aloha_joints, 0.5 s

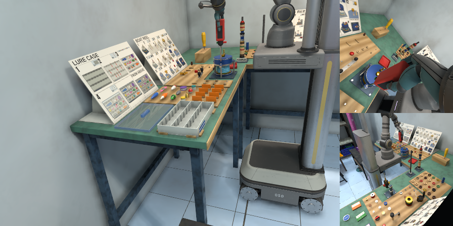R joints -11 8 29 108 -30 92 137, 351 119 1072, -3 0 -100, 0 -100 0, 36, tips 10 13 104, 16 61 105, 3 63 106. Torso joints 586. Base. Camera 59 1432 1223, 40 -82 -42, -91 -39 -11
[-0.196, 0.143, 0.508, 1.887, -0.526, 1.612, 2.385, 0.44, 0.010, 0.013, 0.104, 0.016, 0.061, 0.105, 0.003, 0.063, 0.106, 0.586, 0.000, 0.000, 0.000]

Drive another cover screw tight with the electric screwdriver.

[-0.201, 0.162, 0.507, 1.888, -0.533, 1.600, 2.399, 0.26, 0.014, 0.051, 0.090, 0.017, 0.036, 0.096, 0.004, 0.049, 0.101, 0.586, 0.000, 0.000, 0.000]
